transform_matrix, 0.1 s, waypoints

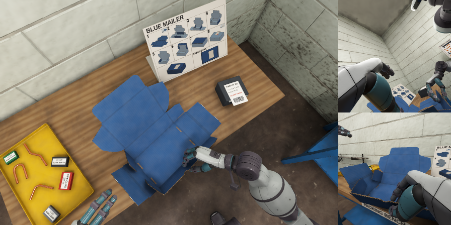R 500 -55 59, 11 60 -79, 95 17 26, 13, tips 22 41 153, 30 74 155, 6 74 154. L 541 270 235, 26 -81 -53, -16 50 -85, 119, tips 21 14 152, 30 -129 154, 6 -130 155. Base. Camera 483 57 978, 28 -18 -94, -56 -83 0
right matrix: -0.288 0.951 0.113 0.500 0.782 0.166 0.601 -0.055 0.552 0.261 -0.792 0.059; gripper: 0.013; thumb: 0.022 0.041 0.153; index: 0.030 0.074 0.155; middle: 0.006 0.074 0.154
left matrix: -0.952 -0.161 0.260 0.541 -0.306 0.503 -0.809 0.270 0.000 -0.849 -0.528 0.235; gripper: 0.119; thumb: 0.021 0.014 0.152; index: 0.030 -0.129 0.154; middle: 0.006 -0.130 0.155
base: 0.000 0.000 0.000

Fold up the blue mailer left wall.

right matrix: -0.288 0.951 0.115 0.500 0.782 0.165 0.601 -0.054 0.552 0.263 -0.791 0.060; gripper: 0.002; thumb: 0.022 0.046 0.153; index: 0.030 0.066 0.155; middle: 0.006 0.068 0.155
left matrix: -0.954 -0.160 0.255 0.541 -0.301 0.501 -0.811 0.269 0.002 -0.851 -0.526 0.234; gripper: 0.118; thumb: 0.021 0.013 0.152
